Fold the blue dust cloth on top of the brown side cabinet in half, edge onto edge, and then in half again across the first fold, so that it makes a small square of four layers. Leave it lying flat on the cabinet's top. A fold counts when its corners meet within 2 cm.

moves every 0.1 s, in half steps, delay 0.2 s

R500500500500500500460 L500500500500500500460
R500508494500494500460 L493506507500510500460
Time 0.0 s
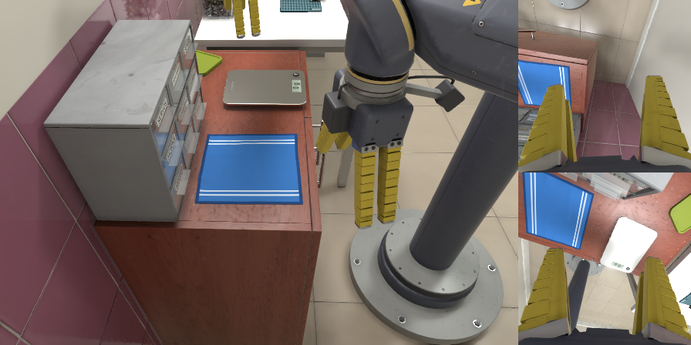C546 R491577440500600500481500598110e519529521 L527589335500600500520500402110e595530283

R501522487500482500460 L483516520500524500460
R501538479500470500500 L469526534500540500500
R501548473500462500500 L459534544500552500460
R501556467500456500500 L455538548499560501460
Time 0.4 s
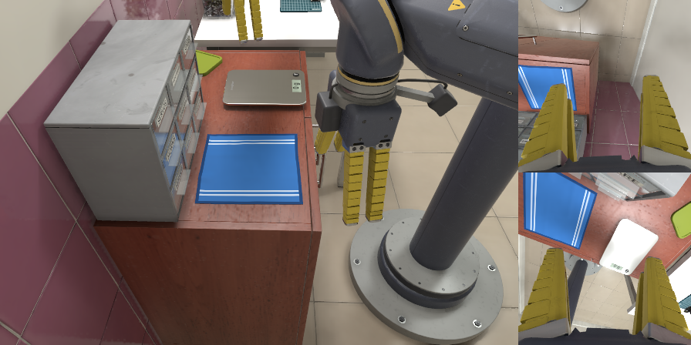C546 R491580438500600500473500596110e519531520 L525591338500600500509500400100e594531284

R501558467499454501500 L453540549499562501464
R503558469499456501500e511556469 L453542549499562501500e467546566
R501556470499456501500e513556467 L453542549501562501500
R501558470501454501460 L455544551501562501500
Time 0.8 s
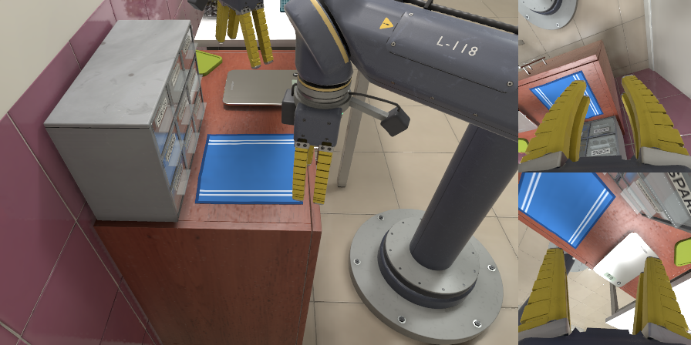C546 R491592432501600500444501583107e520540513 L515599348501600500467500406048e586538296

R503558472501456501460 L455544548500562503500
R503558472499456501468 L455544548499564504500
R501558473499456501500 L456546547499562501500
R503560475499454501500 L456546547499562501500
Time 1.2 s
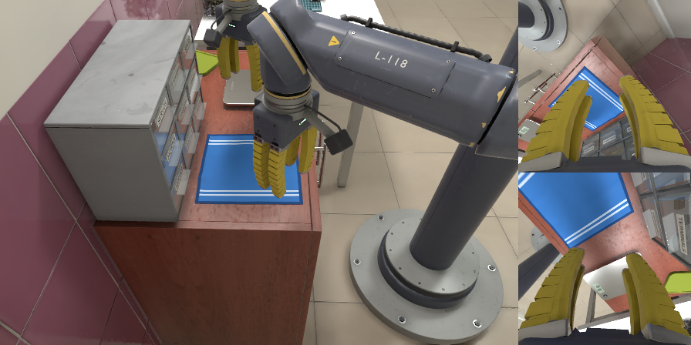C546 R491604426501600500421500561057e522550506 L506608358501600501429501430046e579546310

R503560475499454501500 L456548547500562503500
R501560476500454500500e523546469 L456550544500562503500
R500560477501456501500 L458550542500562503500
R503554480499462501500 L463546537500556503500
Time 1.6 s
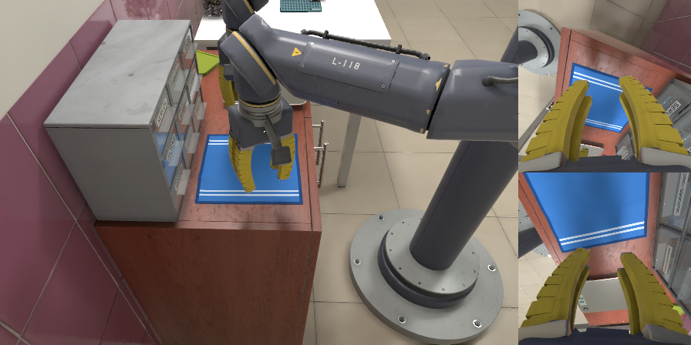C546 R492616420501600500405501532046e526559500 L497618368501600500405501468046e574550326

R503540486499470501500 L473536530499542504500
R500524492499482501500 L483522517499526504500
L493510507
R500502500501498501500
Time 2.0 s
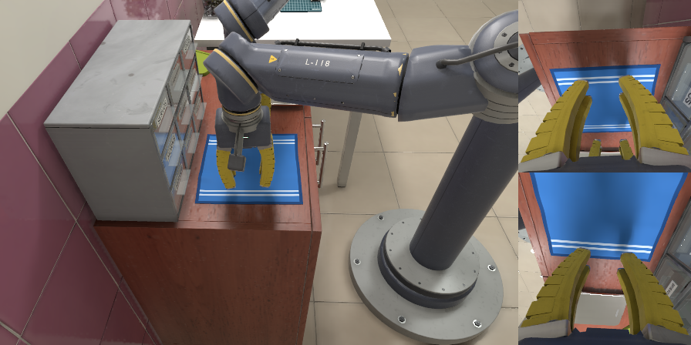C546 R492626417501600500400501507046e529566495 L490626375501600500400501503046e569551342

hold
hold
R501516496 L500518500
R504542490 L504544501
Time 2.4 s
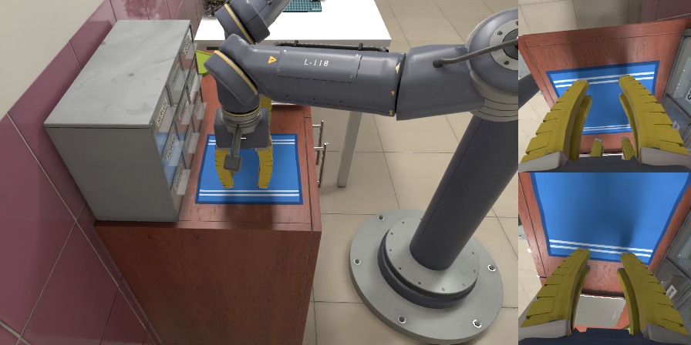C546 R492627416500600501400500505046e529567494 L490627375500600500400500505046e569551344

R506554489 L506554503
R503544494 L503542500
R501524499499500501500 L501524501
hold
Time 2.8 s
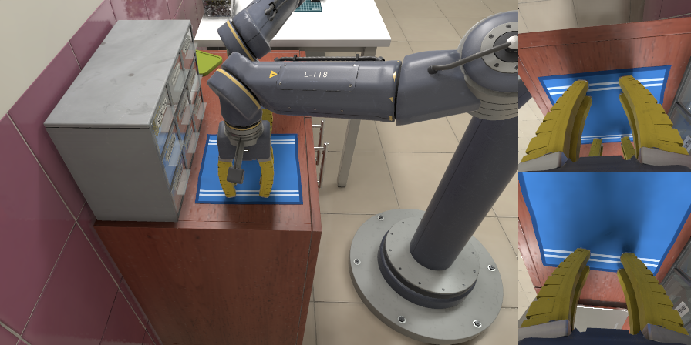C546 R493635415500600501400500505046e531570491 L491635375500600500400500505046e569554347

R501504501
R500504500500500500490 L500504500500500500490
R500504500500500500490 L500504500500500500490
R500504500500500500490 L500504500500500500490
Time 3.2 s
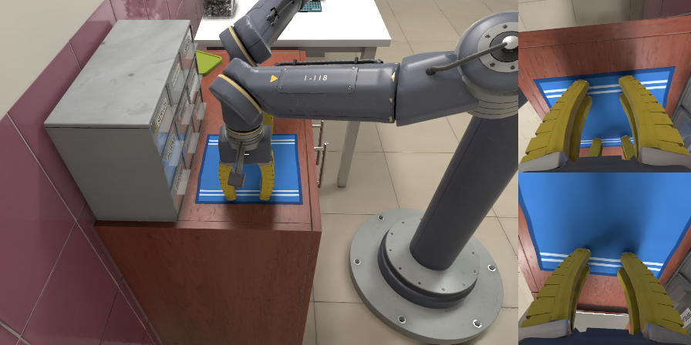C546 R493636415500600500400500505046e533571491 L491636375500600500400500505046e569554349

hold
L501504499500500500490
R500504500500500500490 L501504499500500500490
R501504501500500500490 L501504499500500500490
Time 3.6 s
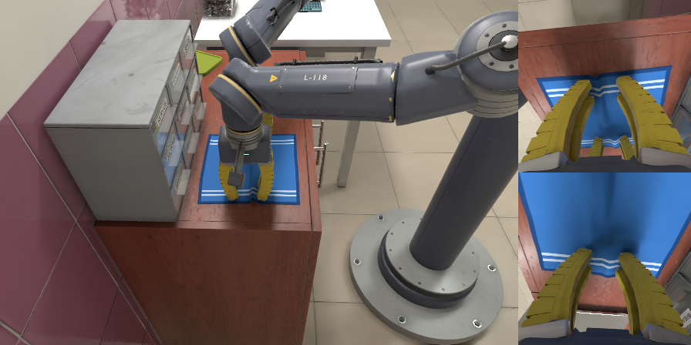C546 R493636415500600500400500505038e533571491 L491637376500600500400500505038e569554349

R501504501500500500490 L500504497500500500490
R499504501500500500490
R499502501500500500490 L500504500500500500490
L500502500500500500490
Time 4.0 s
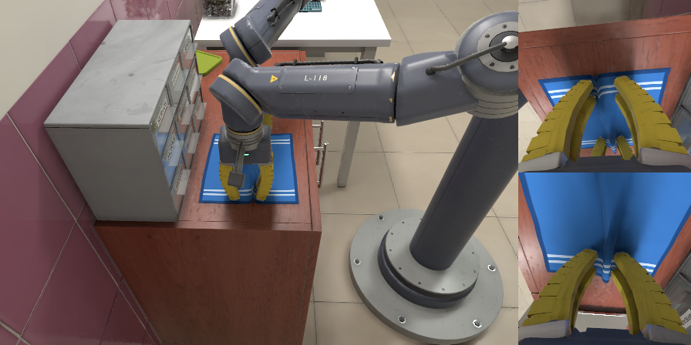C546 R493637415500600500400500505022e533571491 L491637375500600500400500506029e570554349

L501502499500500500490
L501502499500500500490
L501502499500500500490
hold
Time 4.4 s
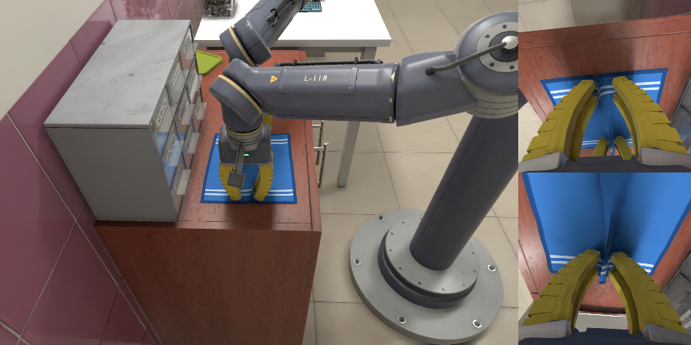C546 R493637415500600500400500505016e533571491 L491637375500600500400500506022e570554349

hold
R500502500500500500492 L499500499500500500491
R500502500500500500492 L500502500500500500491
R500502500500500500492 L499502501500500500495
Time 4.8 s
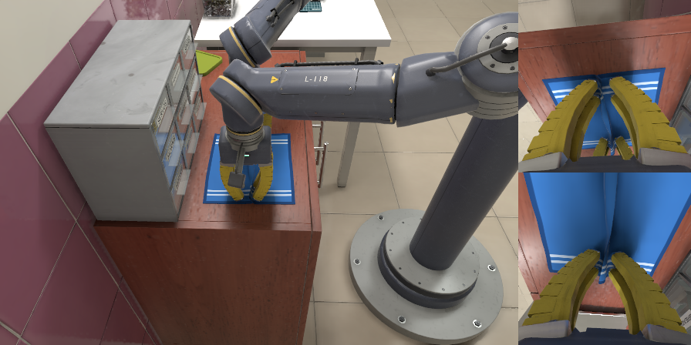C546 R493637415500600500400500505016e533571491 L491637375500600500400500506015e570555349

R500504500 L499504501500500500492
R500506500
R501506499500500500494 L500502500
hold
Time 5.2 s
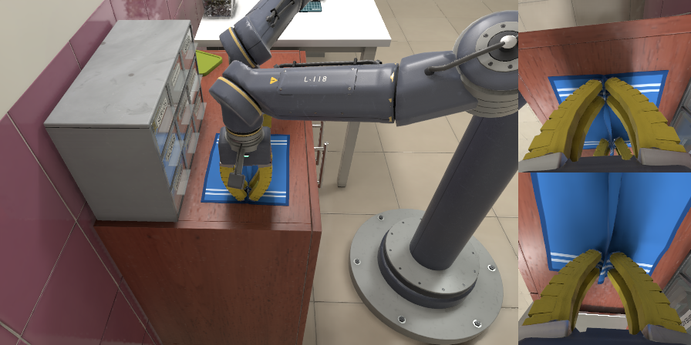C546 R493637415500600500400500505009e533571491 L491637375500600500400500506001e569554349

hold
hold
hold
R500502500
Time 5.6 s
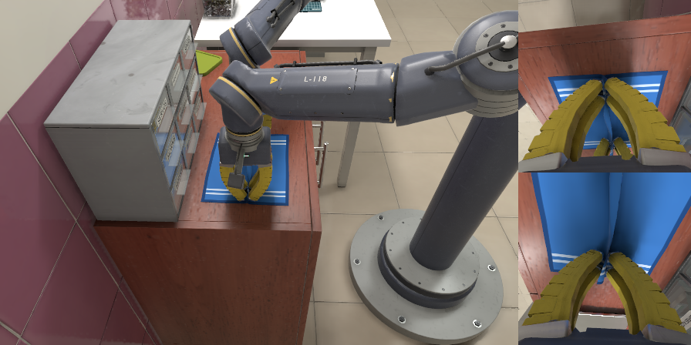C546 R493637415500600500400500505007e533572491 L491637375500600500400500506001e569554349

hold
hold
hold
hold
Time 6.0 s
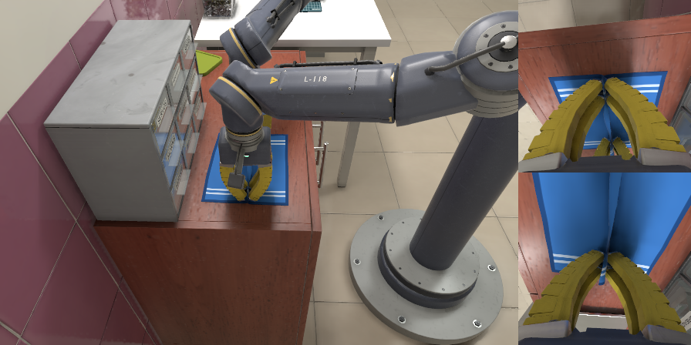C546 R493637415500600500400500505004e533572491 L491637375500600500400500506001e569554349

hold
hold
hold
hold
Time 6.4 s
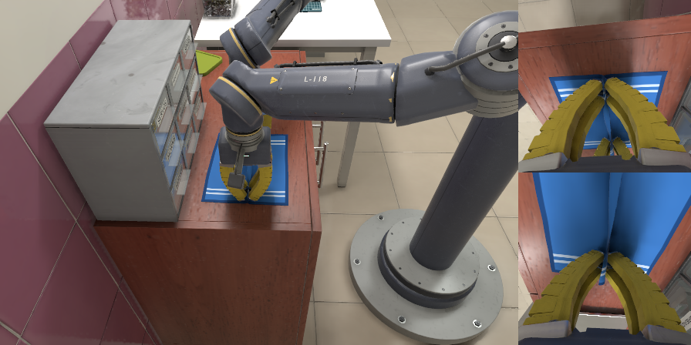C546 R493637415500600500400500505004e533572491 L491637375500600500400500506001e569554349

hold
hold
hold
hold
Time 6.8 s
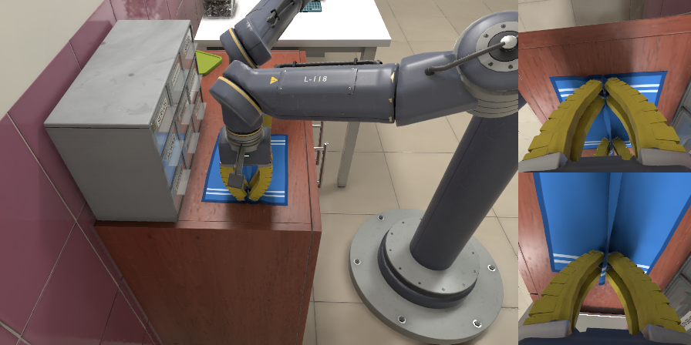C546 R493637415500600500400500505004e533572491 L491637375500600500400500506001e569554349

hold
hold
hold
hold
hold
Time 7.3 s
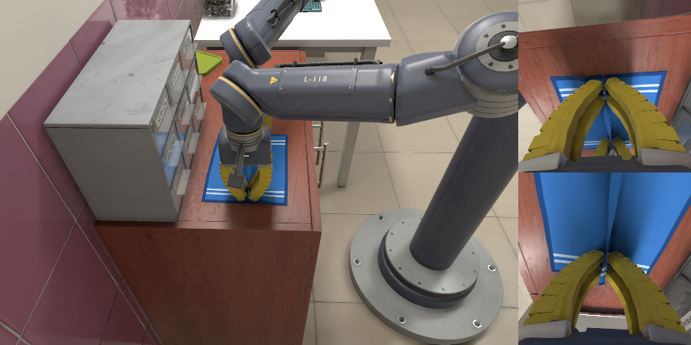C546 R493637415500600500400500505004e533572491 L491637375500600500400500506001e569554349

hold
hold
hold
hold
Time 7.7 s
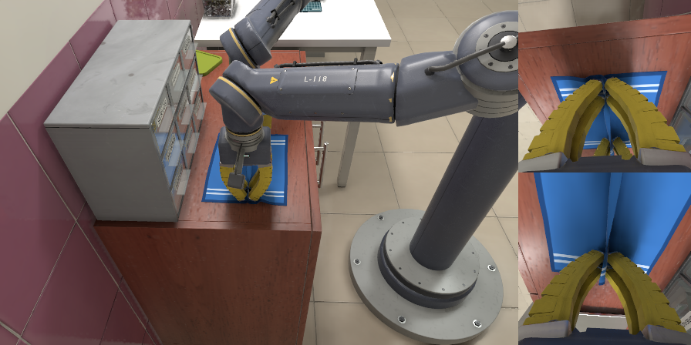C546 R493637415500600500400500505004e533572491 L491637375500600500400500506001e569554349

hold
hold
hold
hold
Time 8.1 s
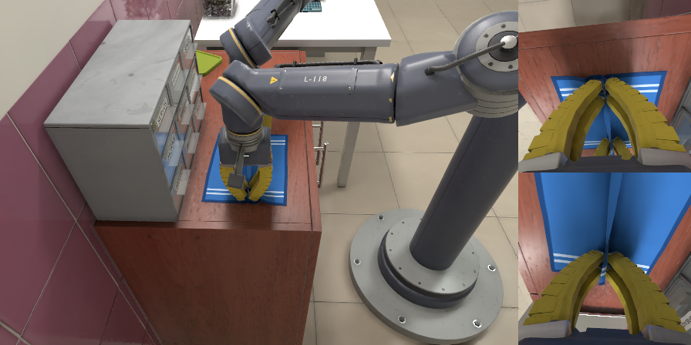C546 R493637415500600500400500505004e533572491 L491637375500600500400500506001e569554349

hold
hold
hold
hold
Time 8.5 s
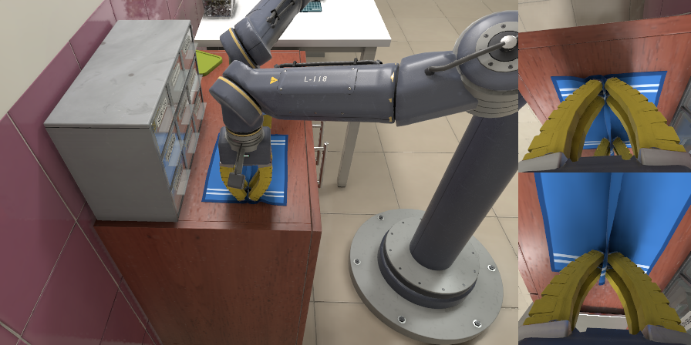C546 R493637415500600500400500505004e533572491 L491637375500600500400500506001e569554349

hold
hold
hold
hold
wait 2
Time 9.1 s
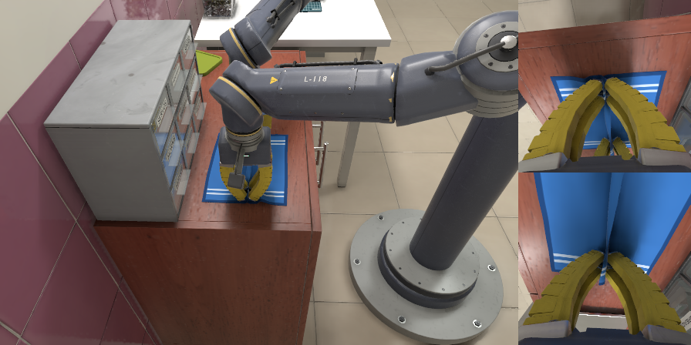C546 R493637415500600500400500505004e533572491 L491637375500600500400500506001e569554349

hold
hold
hold
hold
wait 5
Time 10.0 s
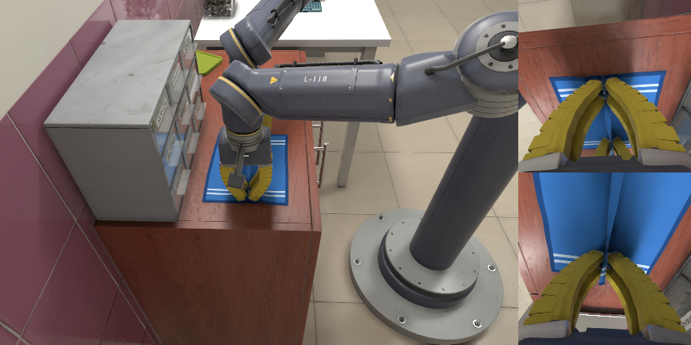C546 R493637415500600500400500505004e533572491 L491637375500600500400500506001e569554349

hold
hold
hold
hold
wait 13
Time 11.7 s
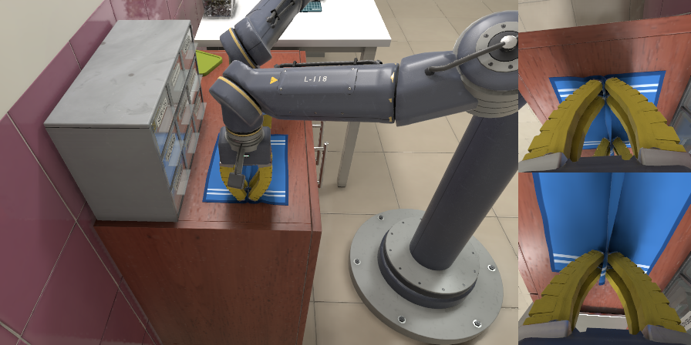C546 R493637415500600500400500505004e533572491 L491637375500600500400500506001e569554349

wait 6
L500502500500500500522
hold
hold
hold
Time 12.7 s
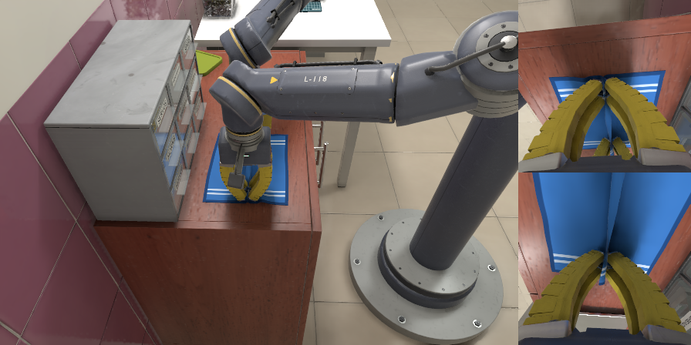C546 R493637415500600500400500505004e533572491 L491637375500600500400500506002e570554349

hold
hold
L501506499501500499522
L501504499
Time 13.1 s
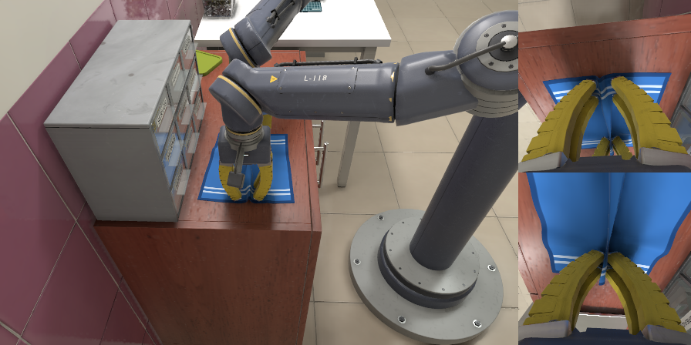C546 R493637415500600500400500505004e533572491 L490637376499600500400499506022e569554349

hold
L503506500
L503504500
L503504500500500500497
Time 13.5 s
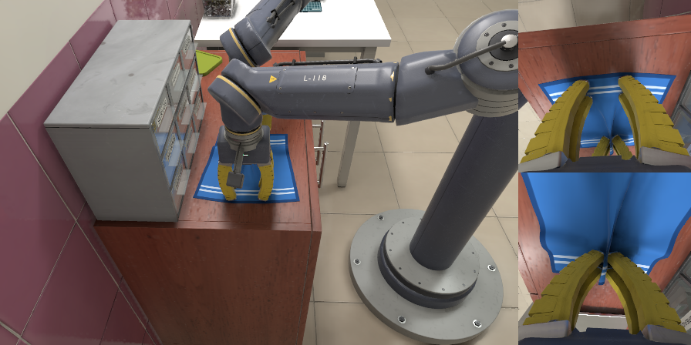C546 R493637415500600500400500505004e533572491 L490637375500600500400500506044e569554349

L501502499
L501496499500498500508
L501492499
L500492500500500500500
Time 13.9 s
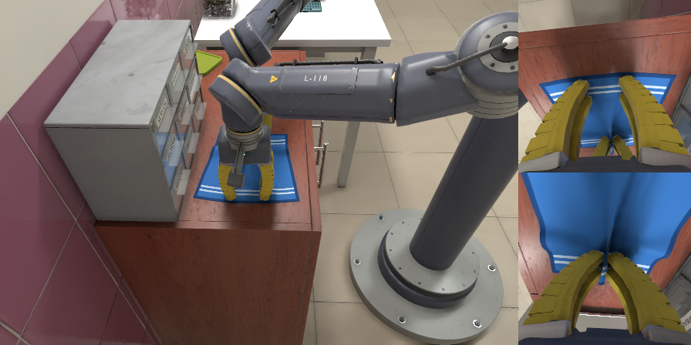C546 R493637415500600500400500505004e533572491 L491636375500600500400500505044e570554348

hold
hold
hold
hold
hold
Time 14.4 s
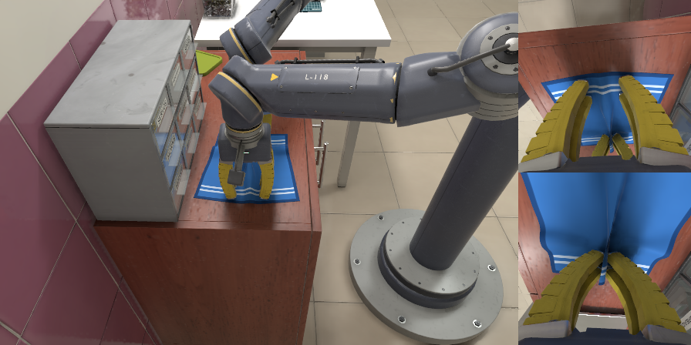C546 R493637415500600500400500505004e533572491 L491635375500600500400500505045e570554348

L494502500
L492504500
L493506501
L497510500
L500508500
hold
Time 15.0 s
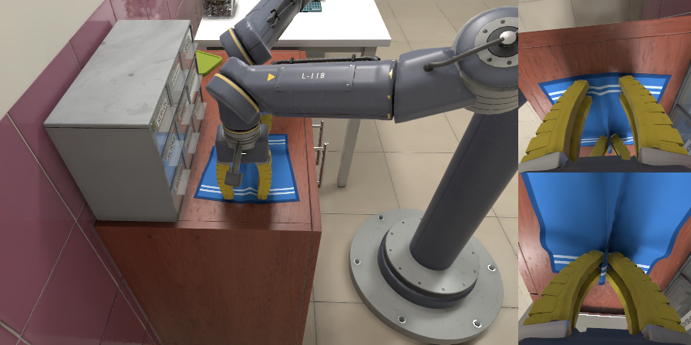C546 R493637415500600500400500505004e533572491 L490636375500600500400500505045e569553350

L500506500500500500490
L500506500500500500490
L500506500500500500490
hold
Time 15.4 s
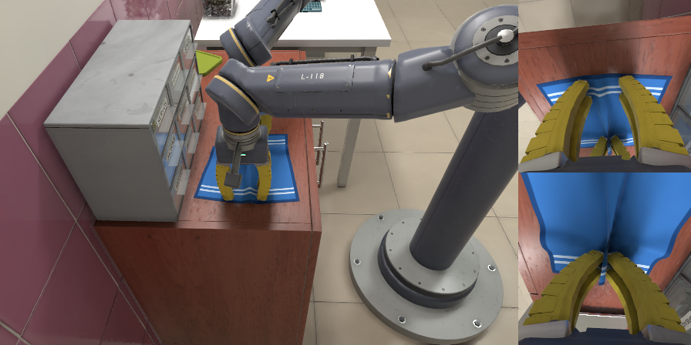C546 R493637415500600500400500505004e533572491 L489636375500600500400500505045e569553351

hold
L503506500500500500490
L503506500500500500490
L501506499500500500490
